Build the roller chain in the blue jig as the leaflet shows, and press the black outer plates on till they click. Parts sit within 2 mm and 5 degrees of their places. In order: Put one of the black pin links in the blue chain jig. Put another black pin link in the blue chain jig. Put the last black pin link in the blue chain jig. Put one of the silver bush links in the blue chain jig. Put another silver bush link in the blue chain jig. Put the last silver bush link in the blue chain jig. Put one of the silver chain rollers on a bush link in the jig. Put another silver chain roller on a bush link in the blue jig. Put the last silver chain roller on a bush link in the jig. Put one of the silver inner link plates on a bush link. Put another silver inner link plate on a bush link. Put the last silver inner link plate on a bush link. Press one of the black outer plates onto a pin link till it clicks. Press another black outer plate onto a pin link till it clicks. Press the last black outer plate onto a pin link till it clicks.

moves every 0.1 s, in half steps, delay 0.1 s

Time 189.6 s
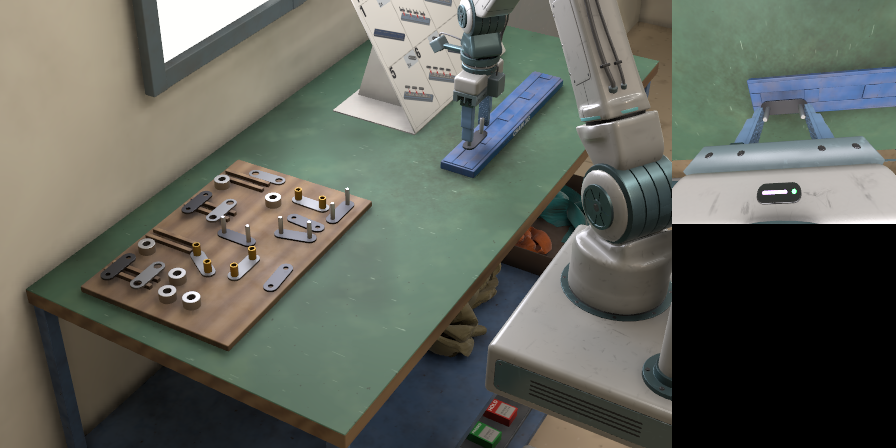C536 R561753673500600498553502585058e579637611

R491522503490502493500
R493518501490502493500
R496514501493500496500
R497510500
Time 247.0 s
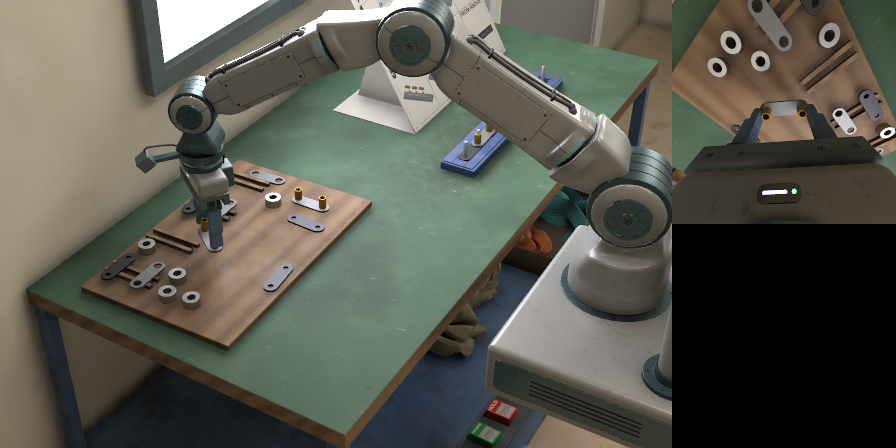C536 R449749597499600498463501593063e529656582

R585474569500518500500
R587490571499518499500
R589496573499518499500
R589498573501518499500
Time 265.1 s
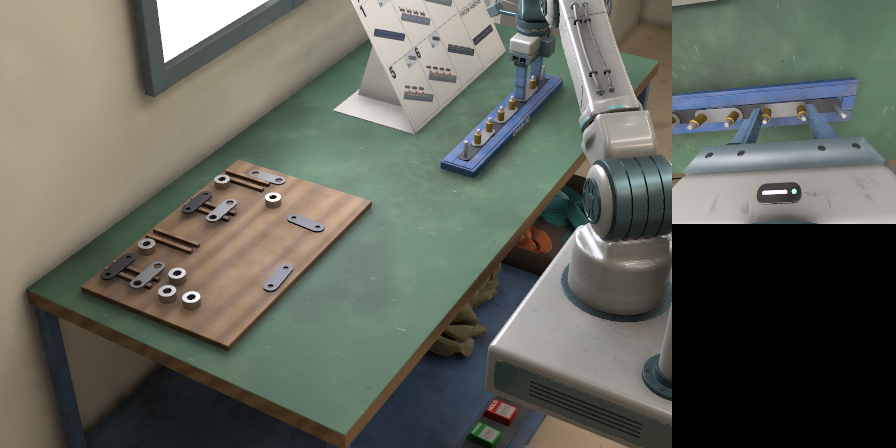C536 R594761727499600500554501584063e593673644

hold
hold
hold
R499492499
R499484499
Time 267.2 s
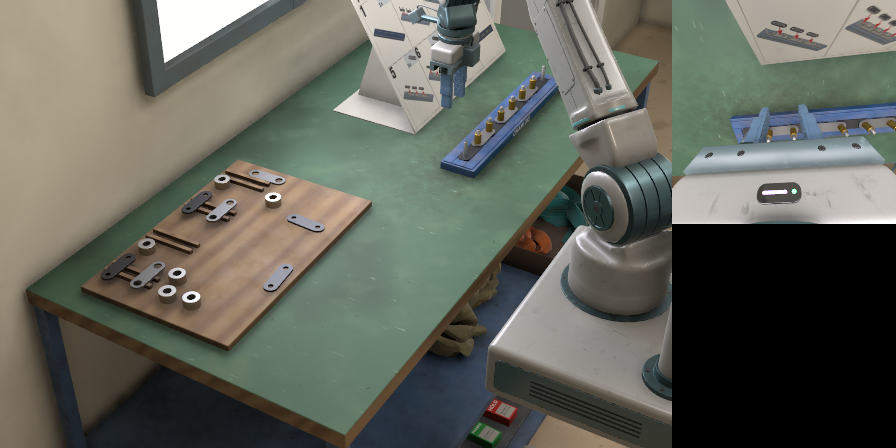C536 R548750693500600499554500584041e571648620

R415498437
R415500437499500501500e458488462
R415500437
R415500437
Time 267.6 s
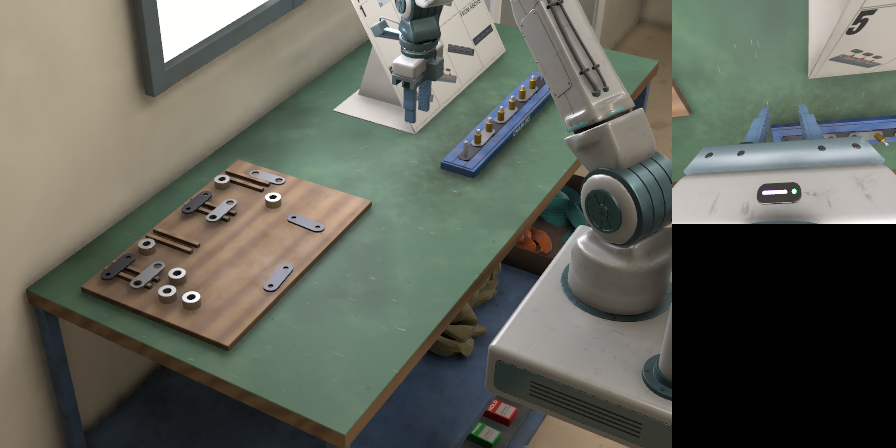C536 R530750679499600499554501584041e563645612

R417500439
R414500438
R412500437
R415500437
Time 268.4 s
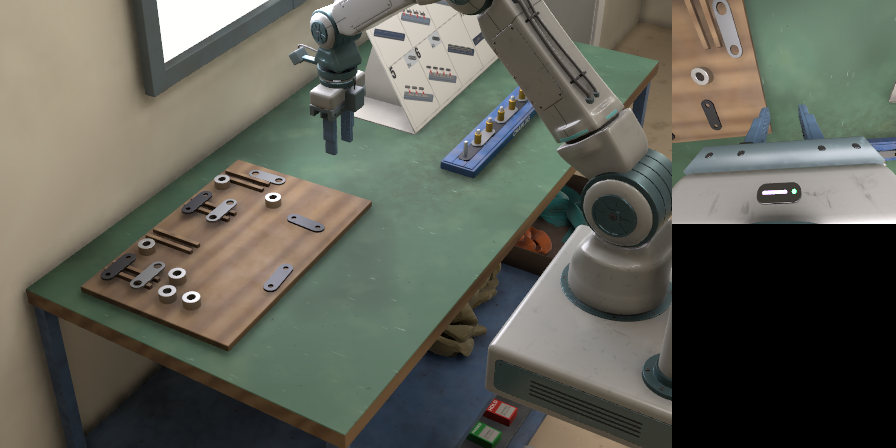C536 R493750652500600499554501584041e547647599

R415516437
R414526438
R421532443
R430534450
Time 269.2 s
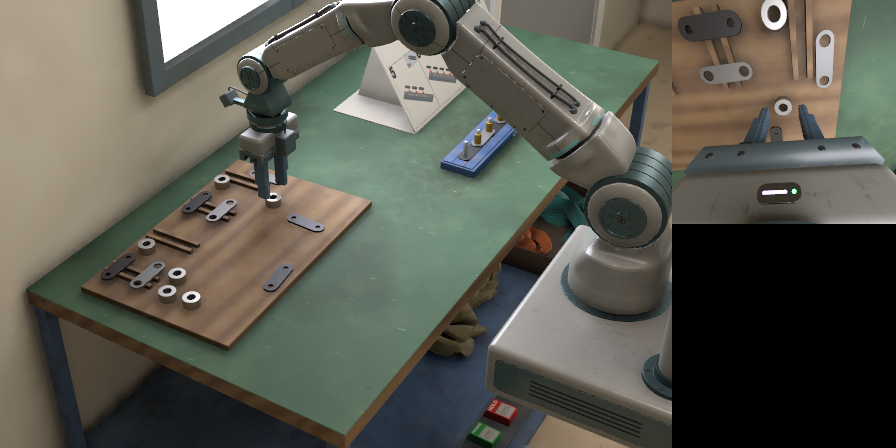C536 R469759634500600498554501584041e533657592

hold
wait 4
R503500500
hold
hold
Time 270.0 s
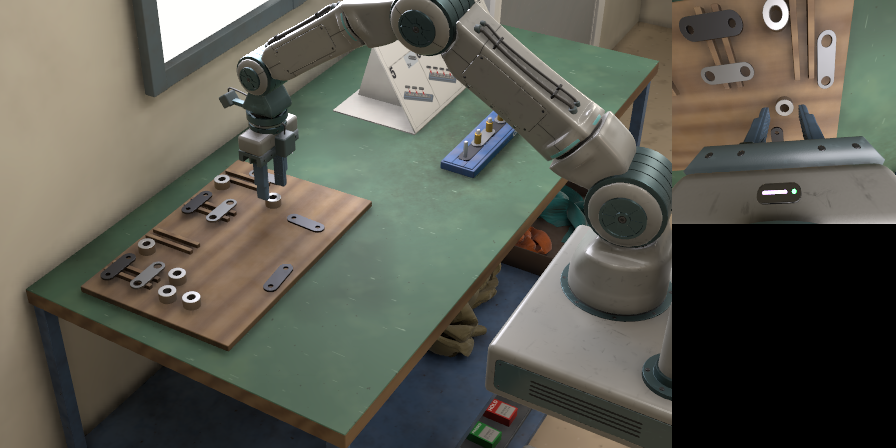C536 R469759634500600498554502584041e533657592

hold
R500506500
R500514500500498500500
R500520500
R500522500
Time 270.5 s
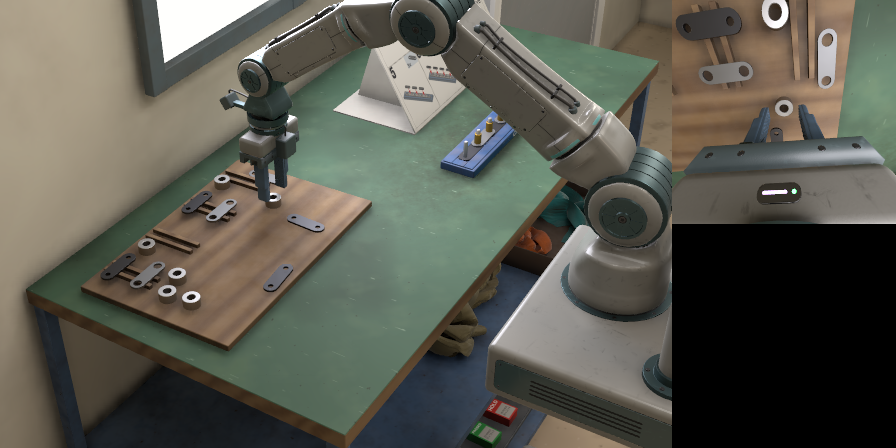C536 R469761634500600498554502584041e532658593

R501520501
R501516501
R500508500
R500504500
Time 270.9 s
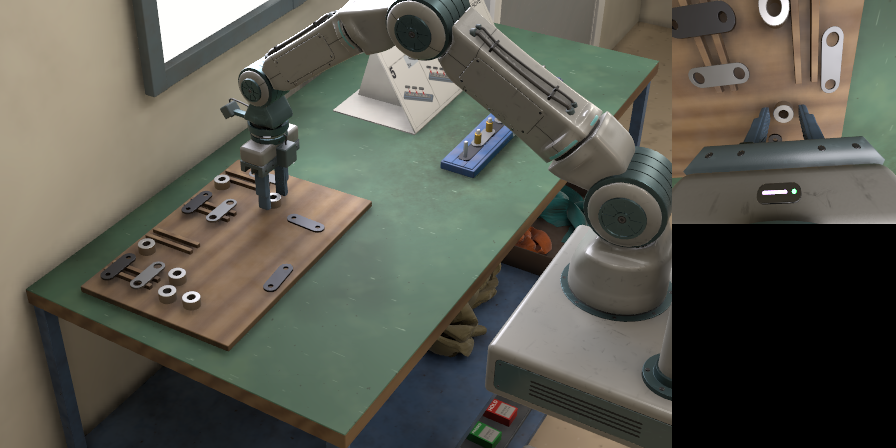C536 R469764634500600498554502584041e531660593

hold
R500500500499500499476
hold
hold
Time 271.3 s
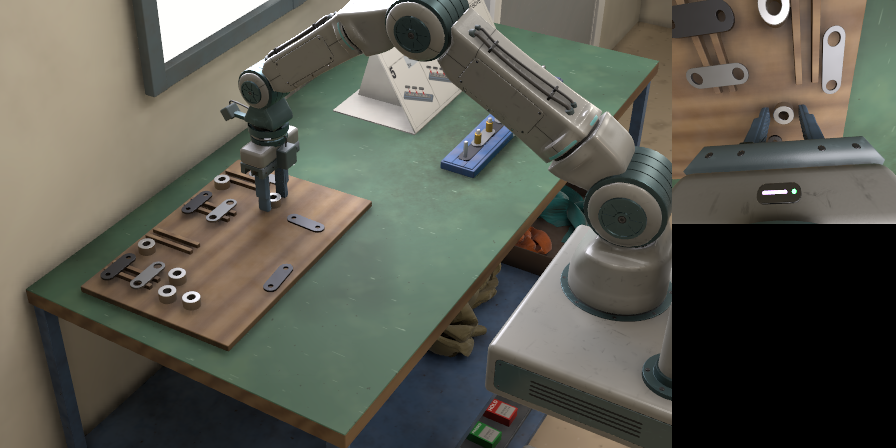C536 R469765634500600498554502584037e531660594

hold
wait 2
R500494500
R501484501
R507464504
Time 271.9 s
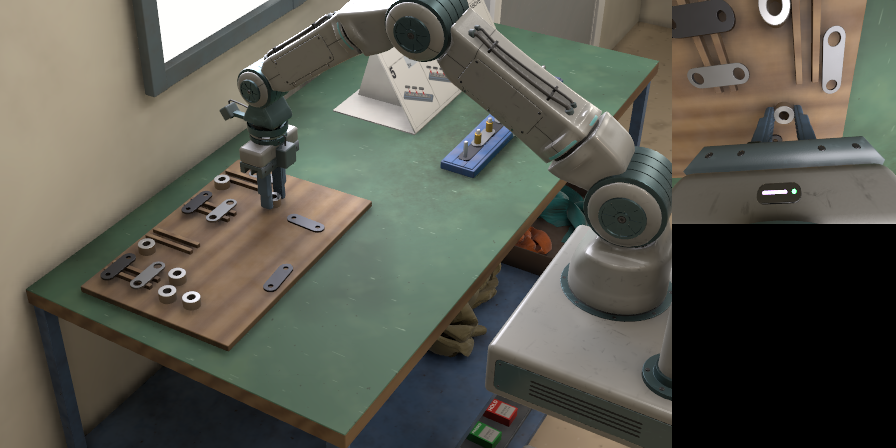C536 R469764634500600498554502584028e531660594

R517446509
R541436519
R564440530
R585456540
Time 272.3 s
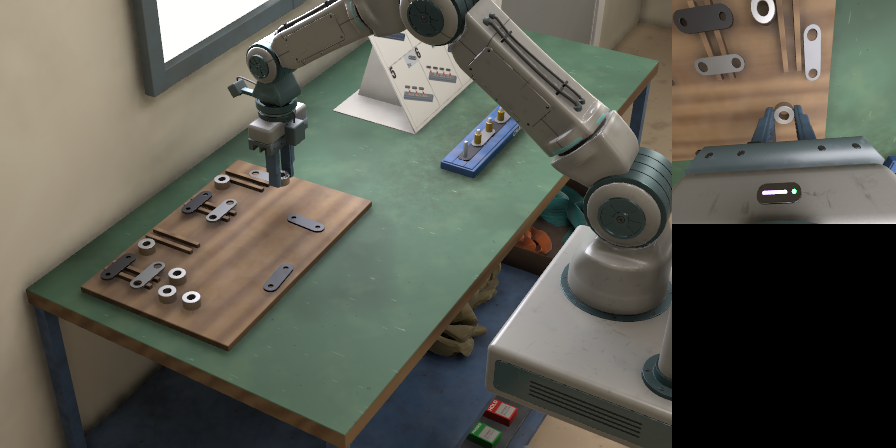C536 R477751638500600498553502585028e539651593

R597474543
R602490546
R601496548
R601500548
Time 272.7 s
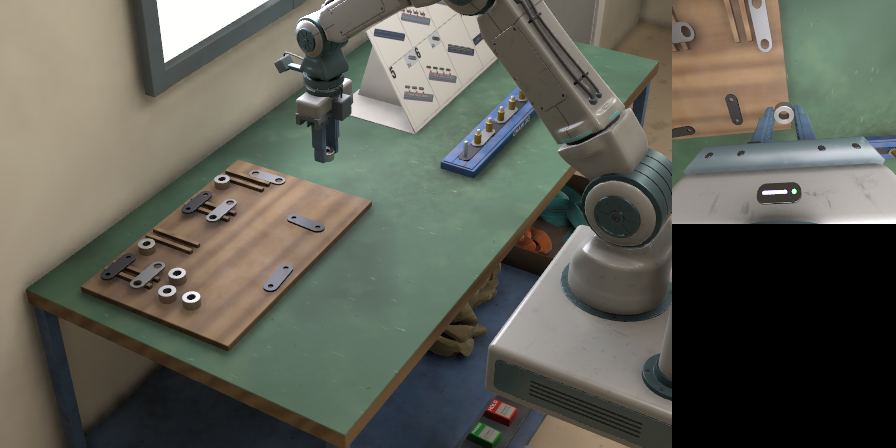C536 R495748646500600498553502585028e548644595

R601500548
R602498546
R602498546
R602500546
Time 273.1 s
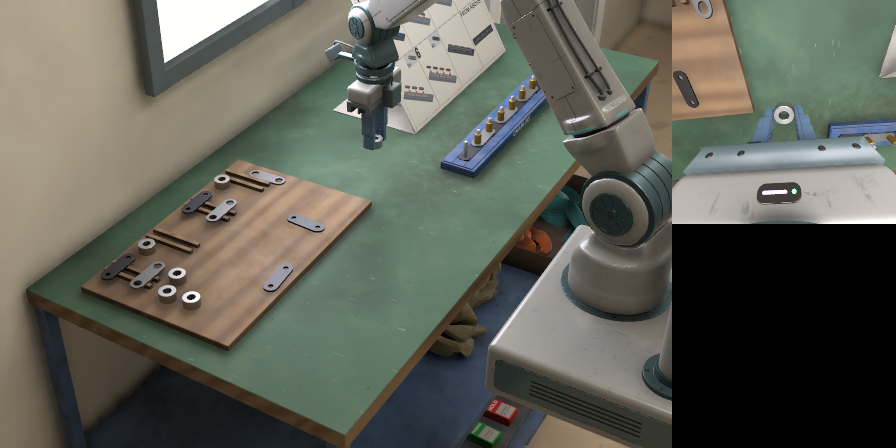C536 R519748658500600498553502585028e561638601

R601500548
R601498548
R602500546
R602504546
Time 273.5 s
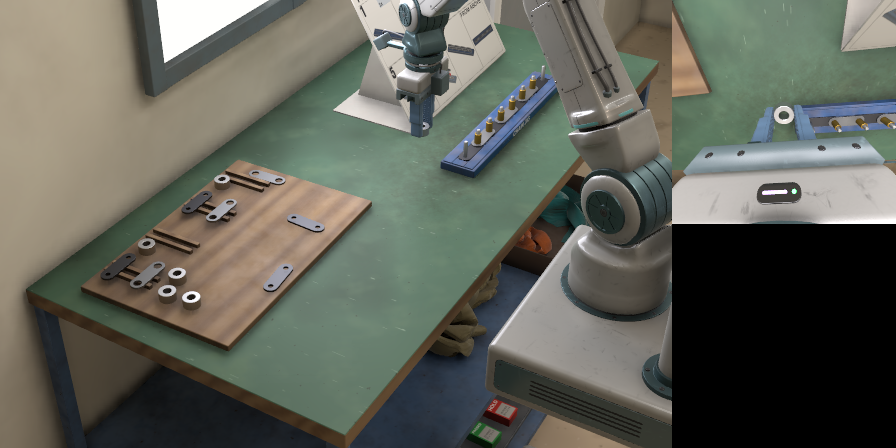C536 R541748668500600498553502585028e570637605

R598506545e532502522
R588512540
R574518534
R550516524
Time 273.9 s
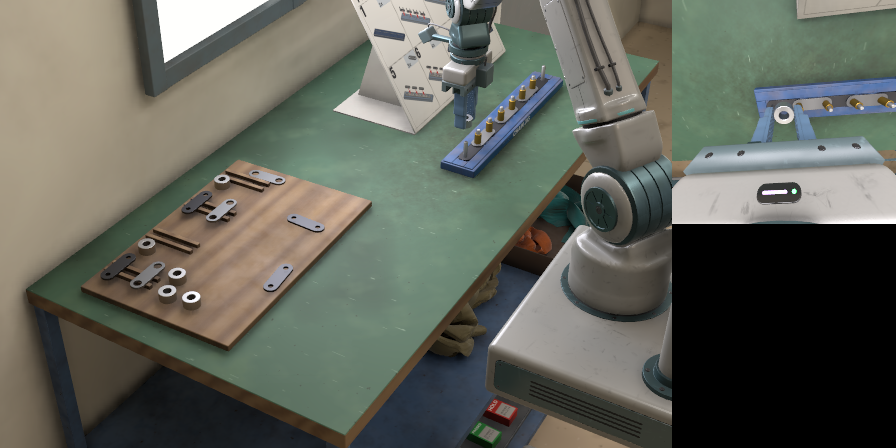C536 R558750676500600498553502585028e575637609

R527510513
R510504504
hold
R500500500501502501500
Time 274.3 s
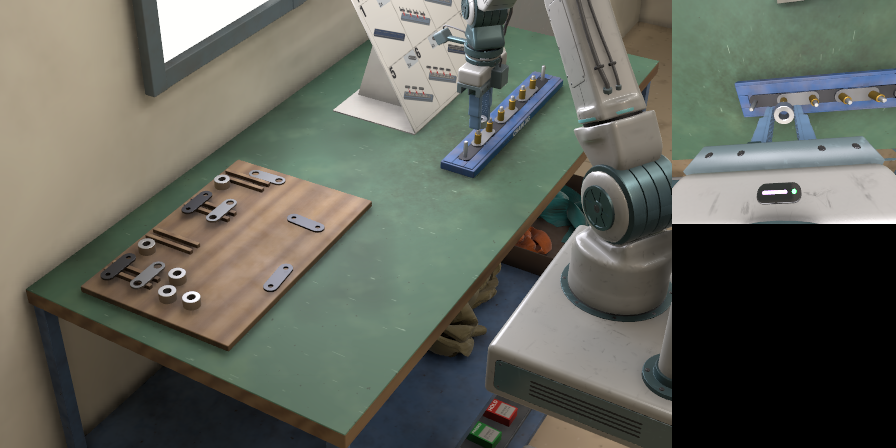C536 R563752679500600498553501585028e578639613

R500498500
R500498500500500500500
hold
hold
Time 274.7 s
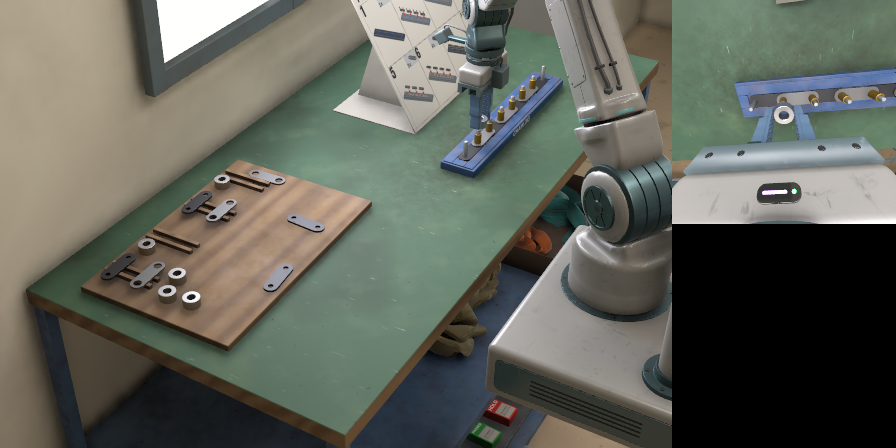C536 R563752679500600499554501584028e578638612

R499504499
R499508499499500499500
R499512499
R500512500
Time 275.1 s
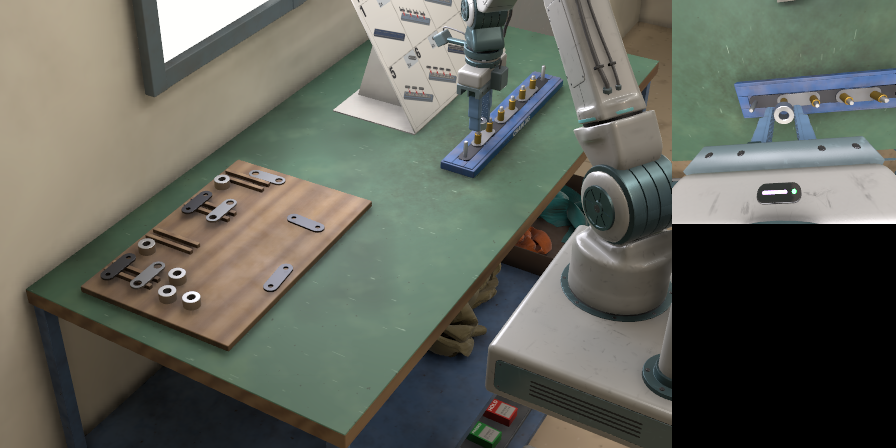C536 R563753679500600498554501584028e577639613

R500510500
R500508500
R500508500
R501506499
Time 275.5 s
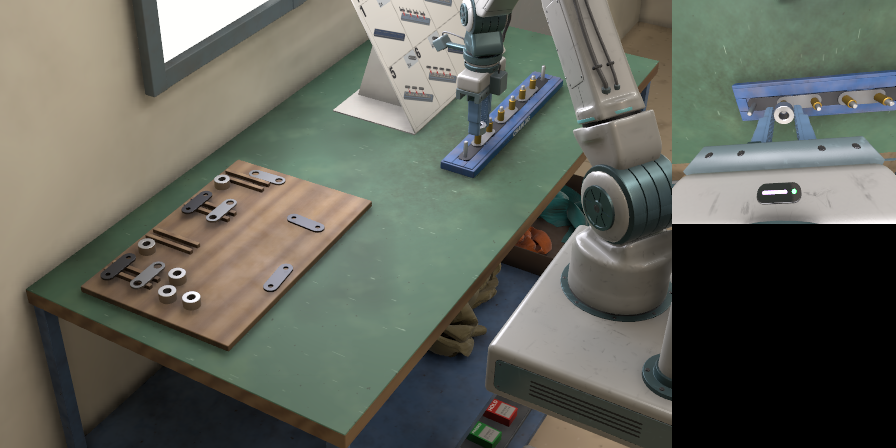C536 R563756679500600498554501584028e577640614

R501506499
R500506500
R500508500
R500510500
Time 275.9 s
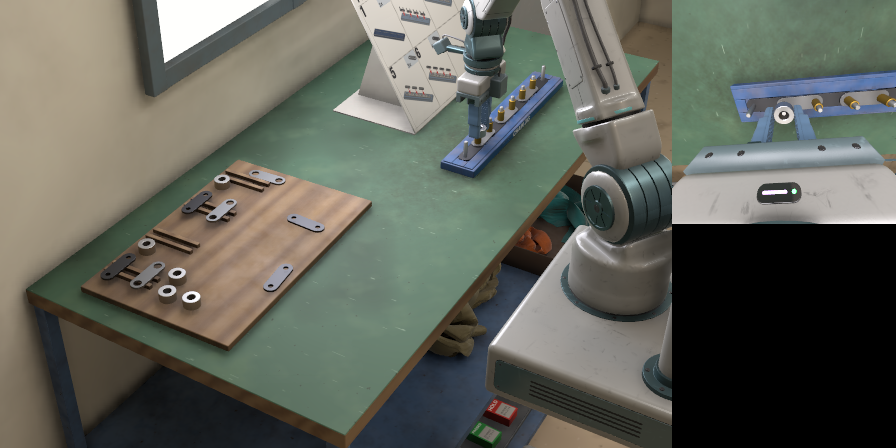C536 R563757679500600498554501584028e577641615

R500512500
R500512500
R500510500
R500510500
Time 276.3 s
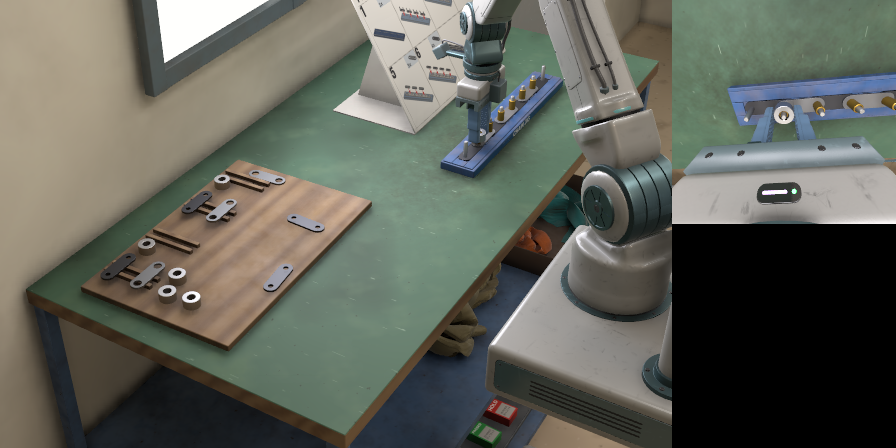C536 R563760679500600498554502584028e576642616

R500508500
R500508500
hold
hold
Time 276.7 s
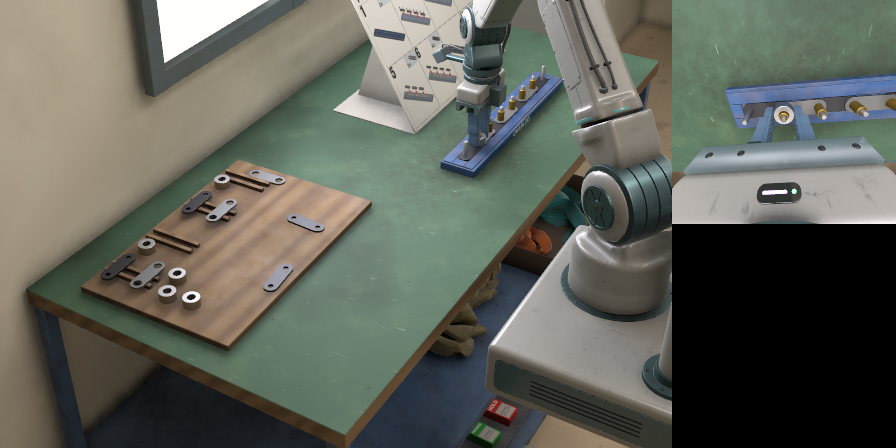C536 R563761679500600498554501584028e576643617

R500500500
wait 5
R500500500500500500514
R497500500500500500511
hold
R500500500
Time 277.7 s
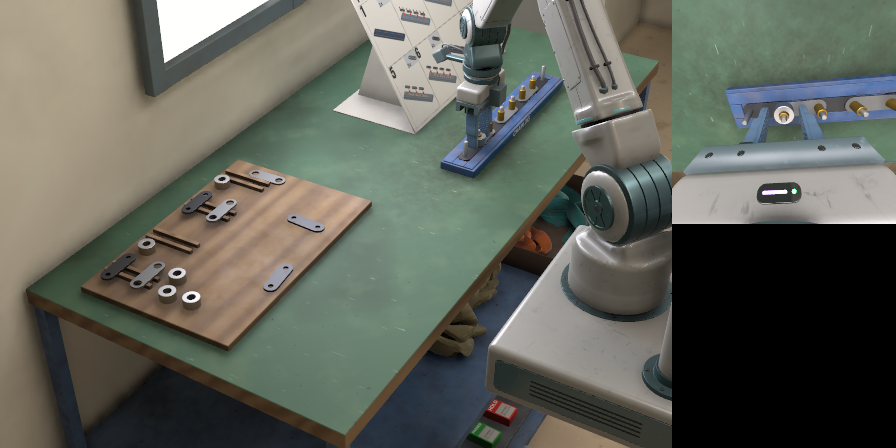C536 R563761679500600498554502584039e576643617

R501496499
R500486500
R497470497
R493450493
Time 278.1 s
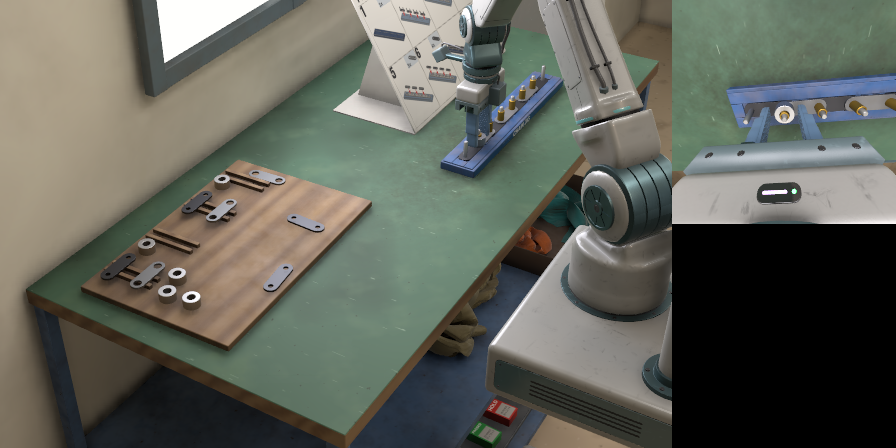C536 R563760679500600498554501584039e576641615

R481446483
R461458465
R442476448500500500505
R429490437
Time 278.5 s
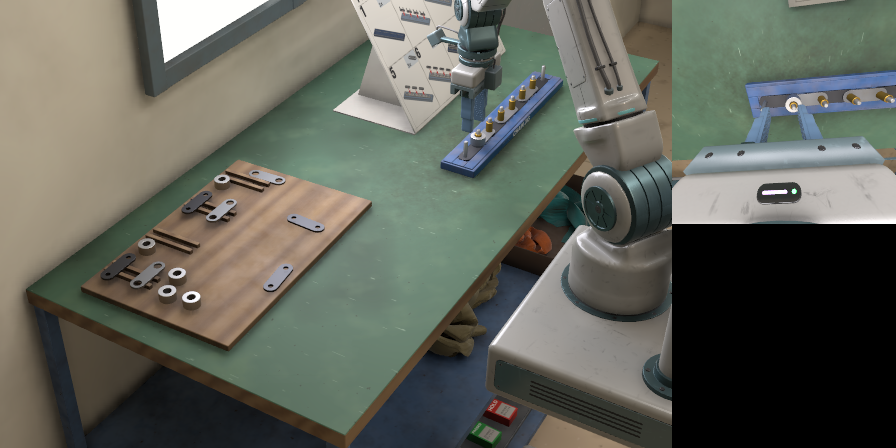C536 R559751675500600498554501584039e576637609

R424498432
R421502429500500500497
R423500427
R424500429
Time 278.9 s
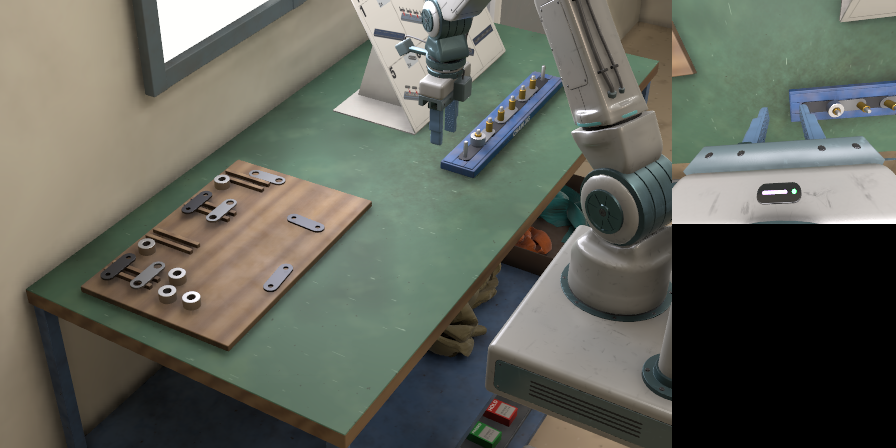C536 R541749658500600499554501584041e570633598

R422500430
R420500430
R421500429
R423500427
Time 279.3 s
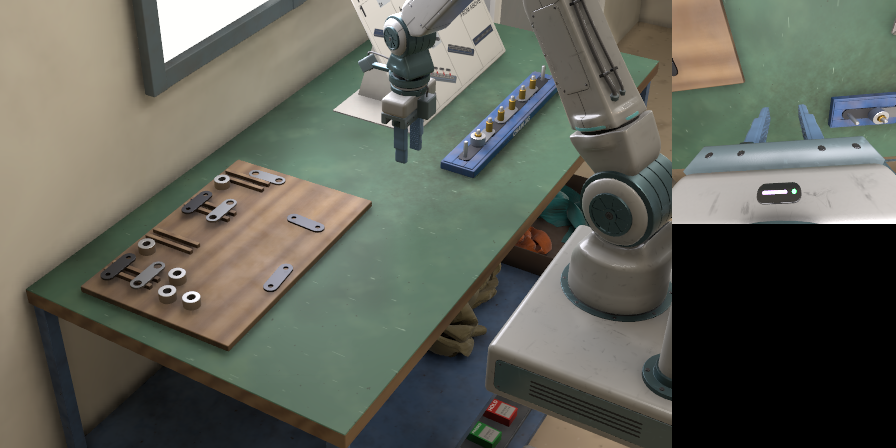C536 R526749645501600499554501584041e565632593

R422500430
R422500430
R421500429
R421500429
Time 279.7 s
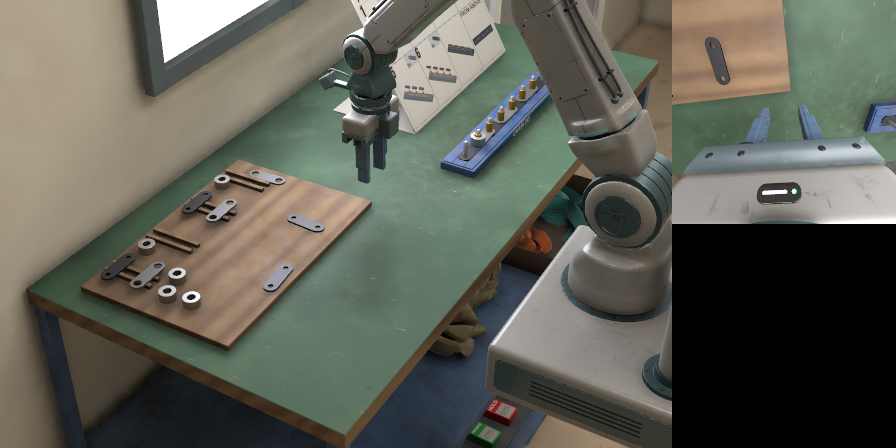C536 R508749628501600498554501584041e557633585

R421500429
R422500430
R422500430
R421500429
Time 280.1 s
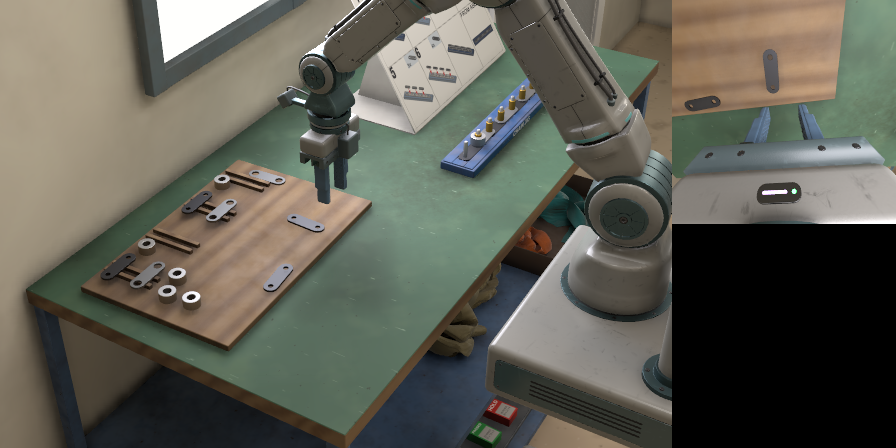C536 R491749613501600498554501584041e550636579

R421500429
R421500429
R422500430
R422500430
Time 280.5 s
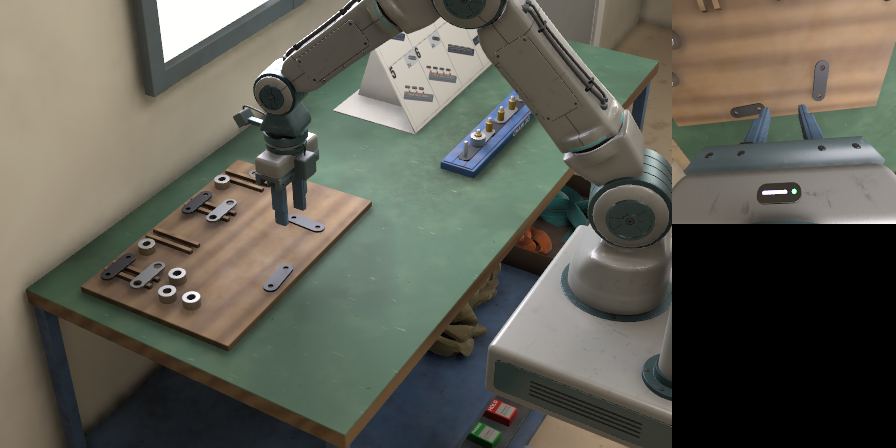C536 R477749599501600498554501584041e543640574

R423502427
R423506427501500501500
R421512429
R421524429
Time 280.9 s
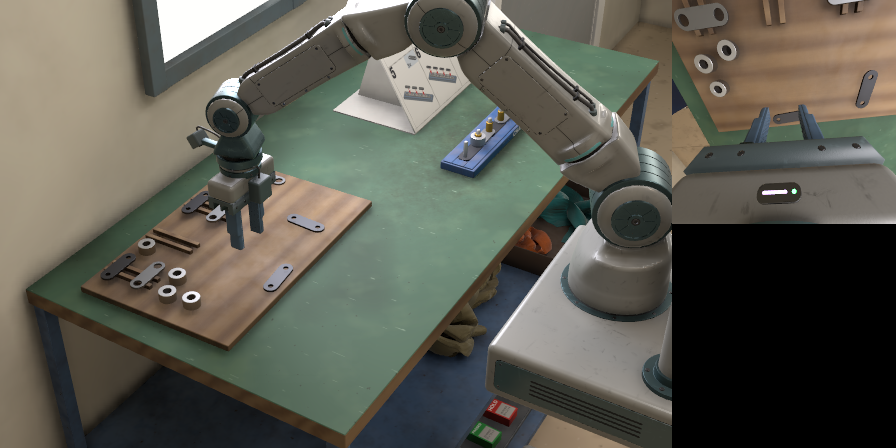C536 R458750582501600499554501584041e531650566

R425532433
R435534440
R449528452
R470520471
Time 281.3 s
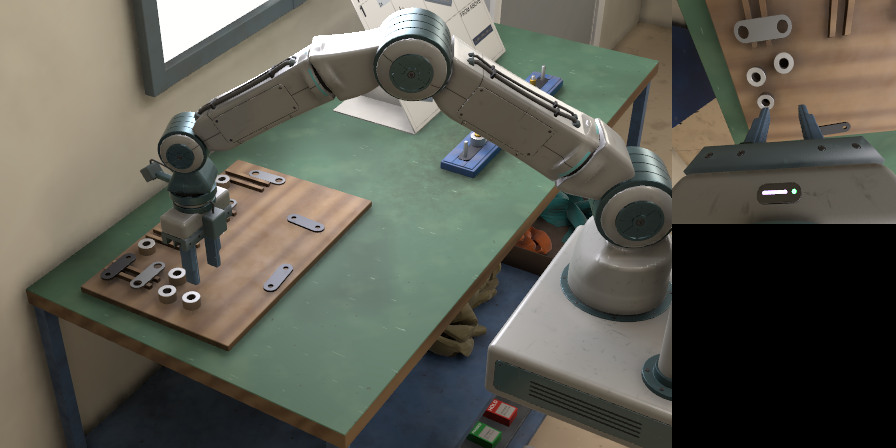C536 R444756570501600498554501584041e523660562

R486510486
R496502496
hold
hold
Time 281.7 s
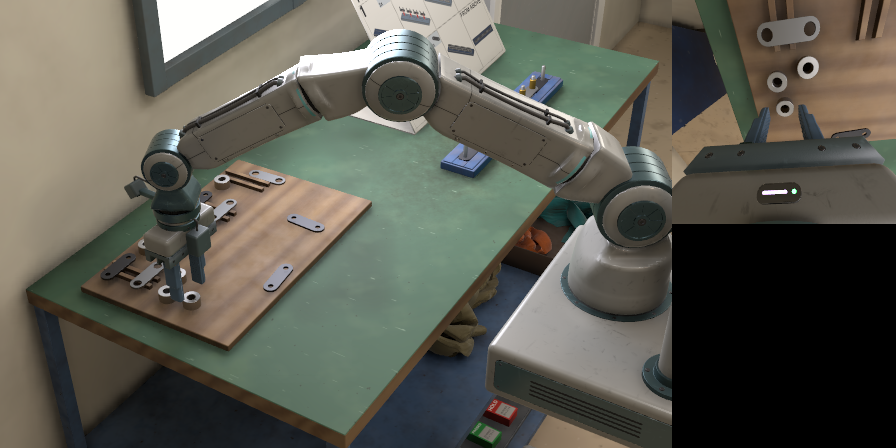C536 R440758565501600498554501584041e520665560

hold
R504506502500498503500
R504514502
R506520500501500501500
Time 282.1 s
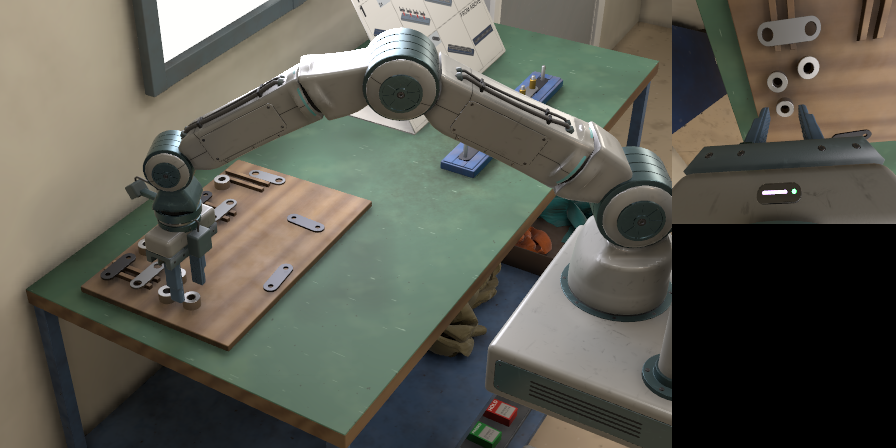C536 R440759565500600498553502585041e520664560

R504524502501500501500
R503520500
R503514500
R500508500
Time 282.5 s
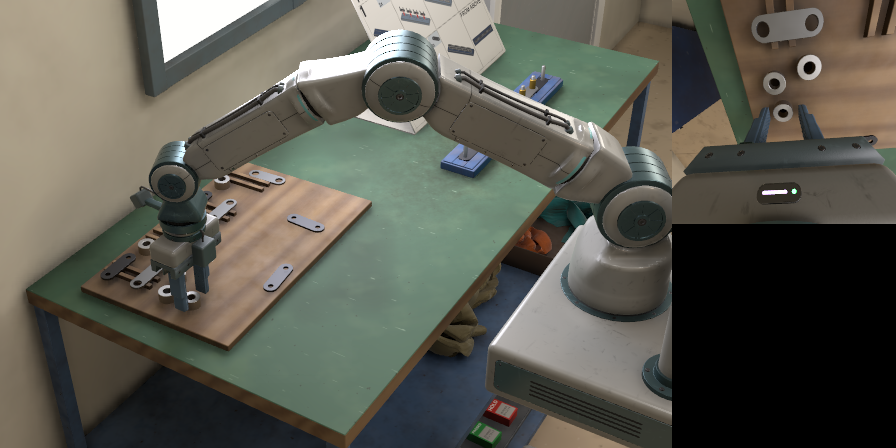C536 R441764565499600499553501585041e520665560

R500506500
hold
hold
R500498500500500500476
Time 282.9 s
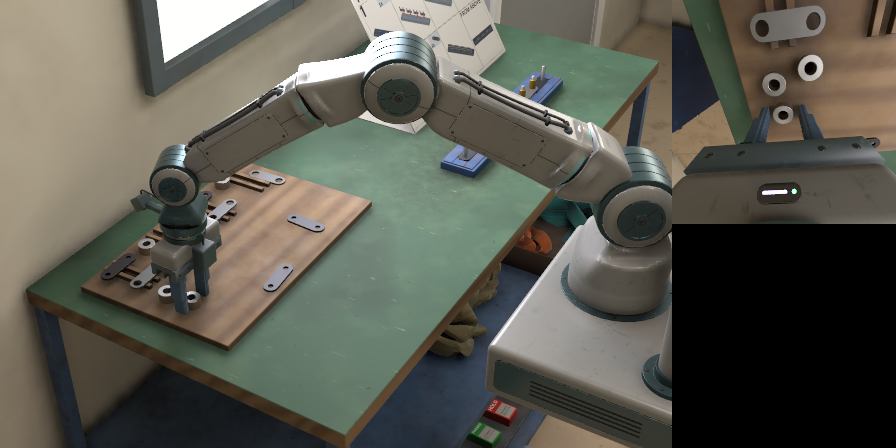C536 R441765565499600499553502585041e520665560

hold
hold
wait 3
R500494500
R501484501
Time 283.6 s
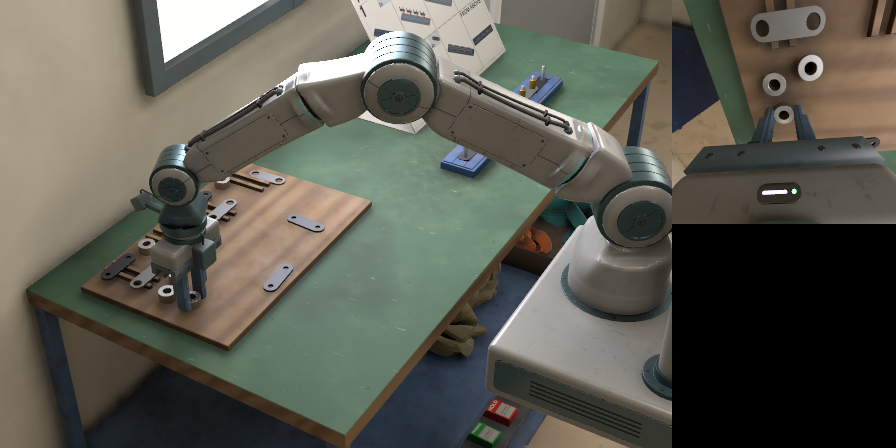C536 R441765565499600499553501585028e520665560

R506462506
R514446514
R533438532
R554442551
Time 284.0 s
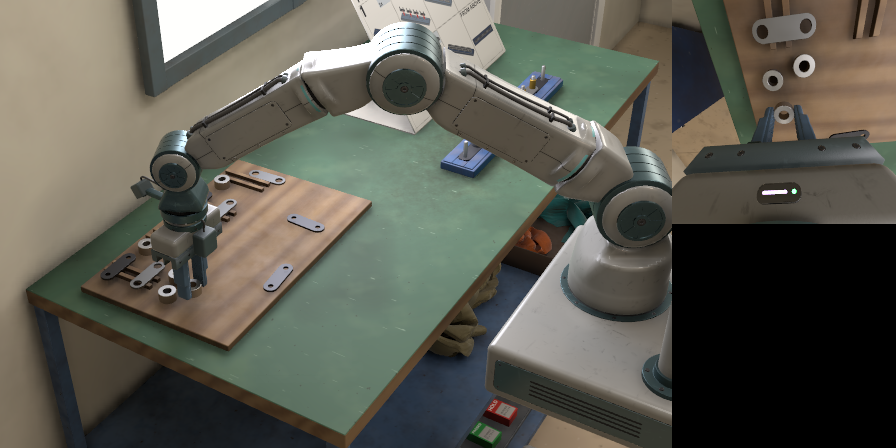C536 R442758567499600499553502585028e522661560

R569456567
R579474574e552444525
R582488577
R583496578
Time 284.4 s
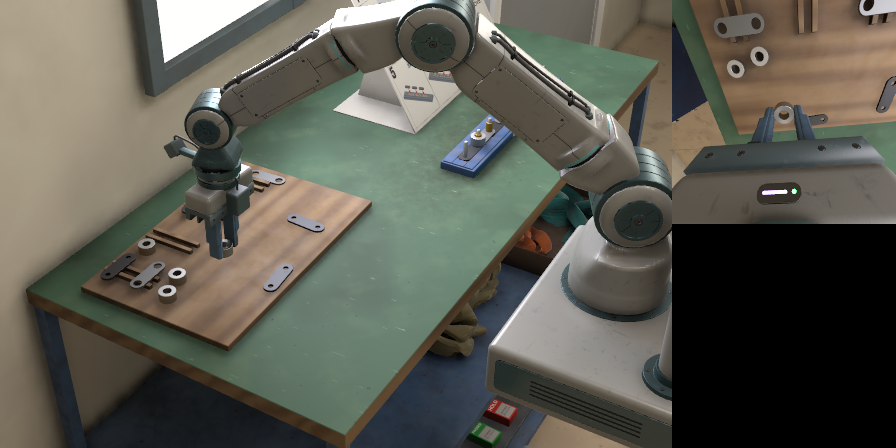C536 R456749580498600499553502585028e533648565

R583498581
R582500580
R582500577
R583500578
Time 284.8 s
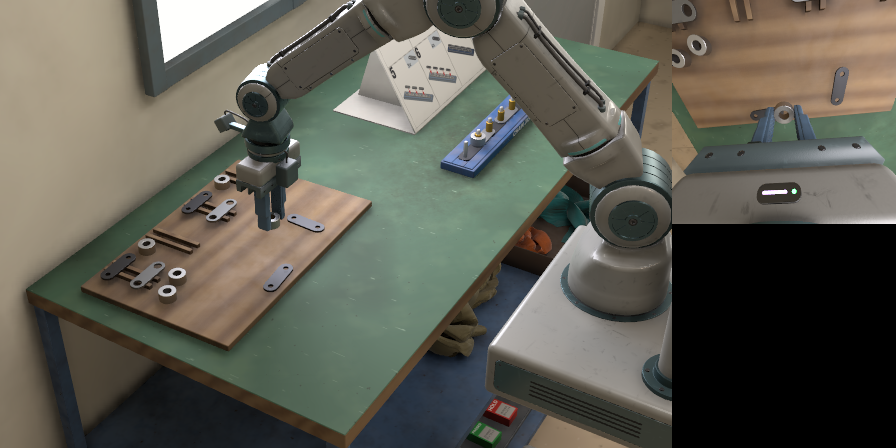C536 R475748599498600499553502585028e545639574

R583498578
R583498578499502499500
R582500577
R582500577
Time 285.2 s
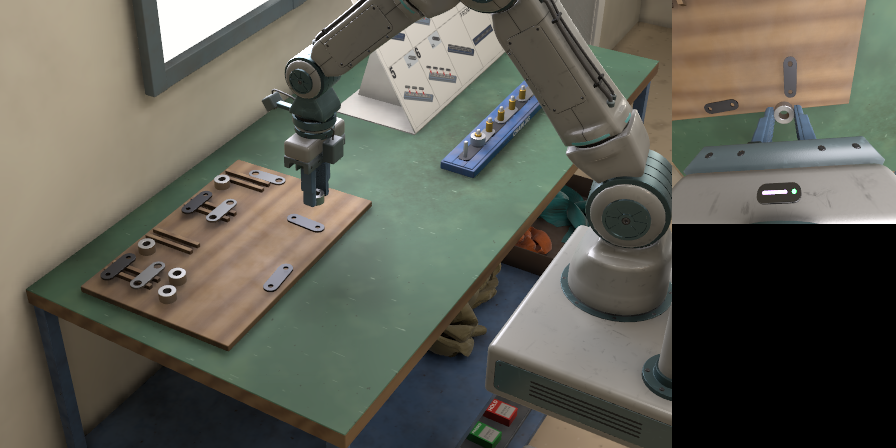C536 R493748615499600499553502585028e554634581

R582498577
R583498578
R583500578
R583500578
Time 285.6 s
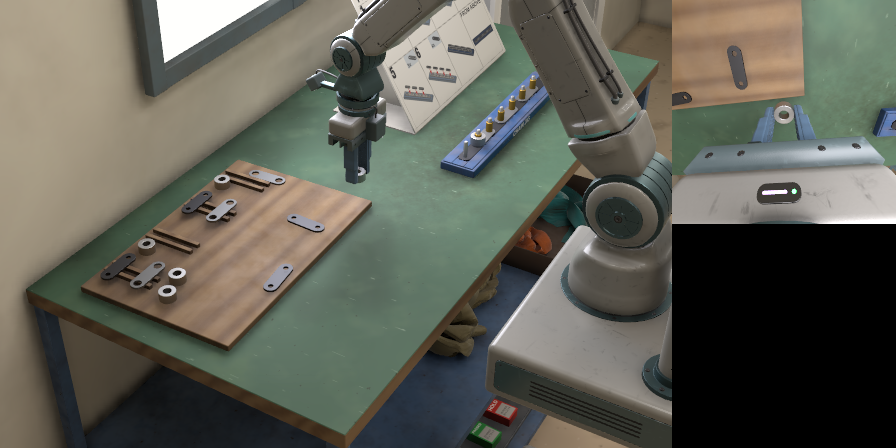C536 R510748632499600499553502585028e561632588

R582500577
R580500578
R580500578
R582498577
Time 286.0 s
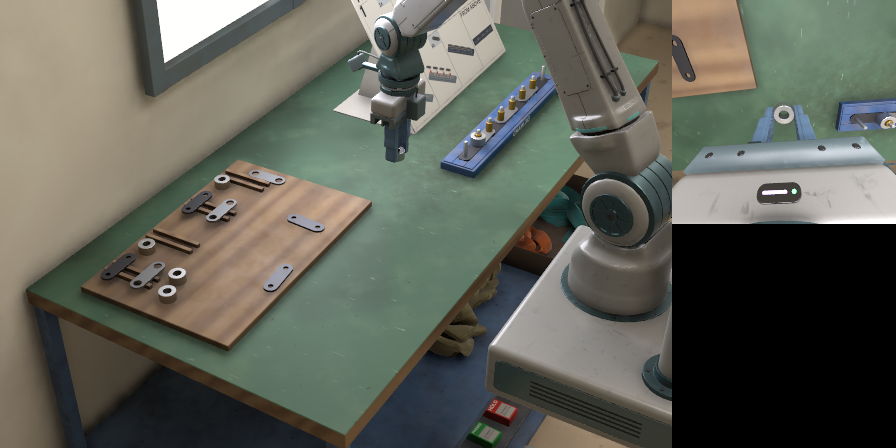C536 R527748649498600499553502585028e568633596

R582498577
R583500578
R583500578
R582500577
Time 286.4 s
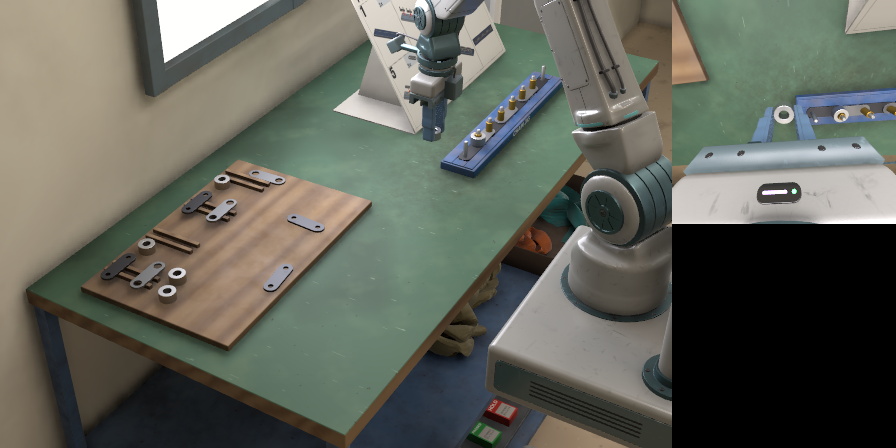C536 R543748664498600499553502585028e572634602

R580502578
R580508576
R573514568
R561518558
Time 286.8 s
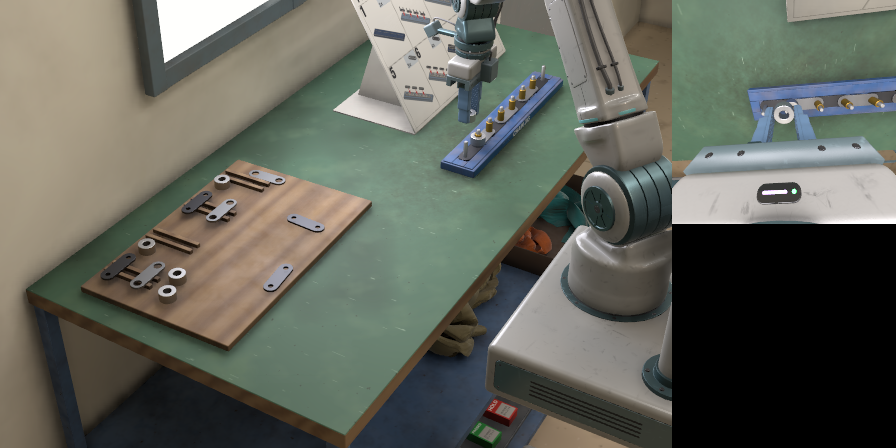C536 R562749682498600499554502584028e580640614

R540516539
R522512520
R507504507
hold
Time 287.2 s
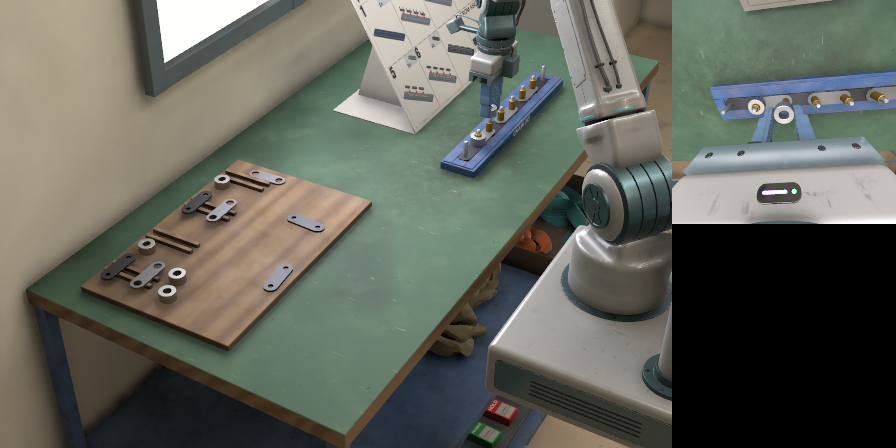C536 R569752690498600499554502584028e581643619

R500500500
hold
hold
R500504500
R500508500500500497500
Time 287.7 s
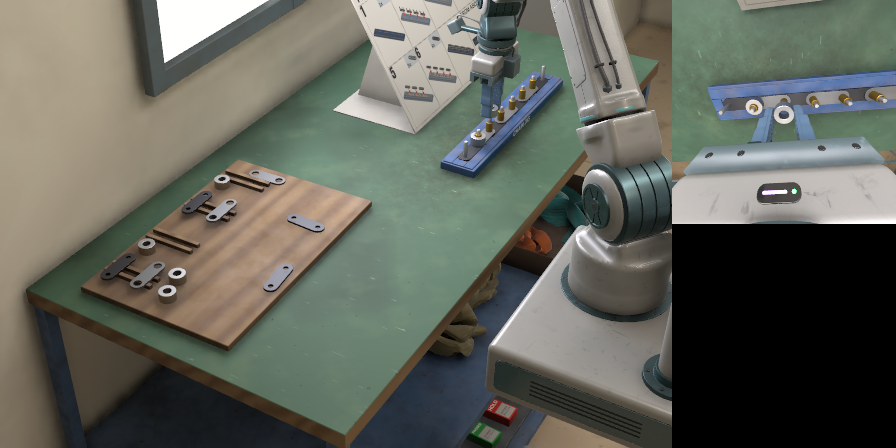C536 R570752690498600499554502584028e582643619

R501510499
R499510499
R501510499
R500510500
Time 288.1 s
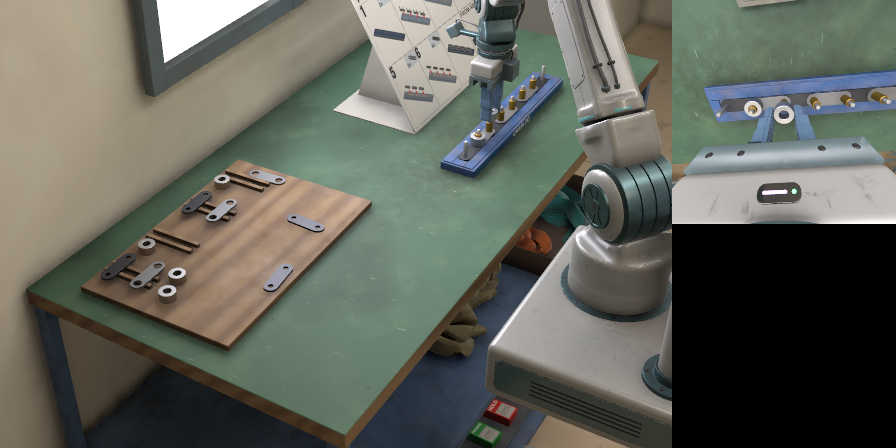C536 R570754690499600499554501584028e581644620

R500508500
R500506500
R500506500e493502501
R500506500e493504501
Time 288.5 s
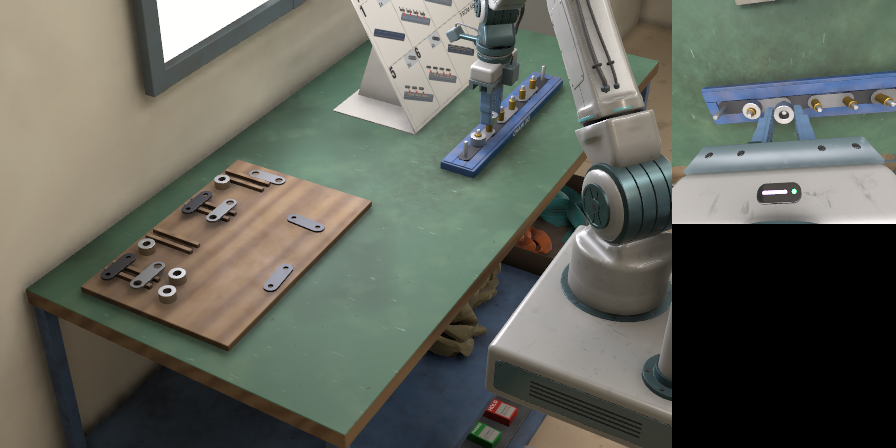C536 R570756690499600499554501584028e580645621

R500508500e496504504
R500510500
R500512500
R499512499
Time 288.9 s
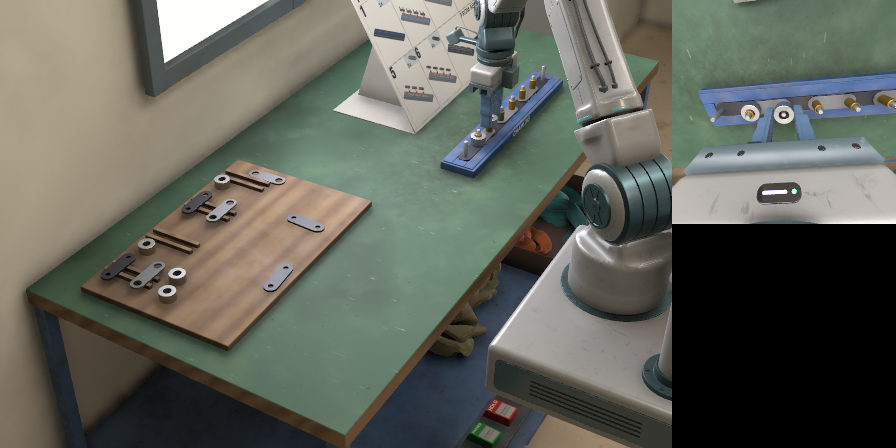C536 R570758690499600499554501584028e579645621

R500510500
R500510500
R500508500
R500506500
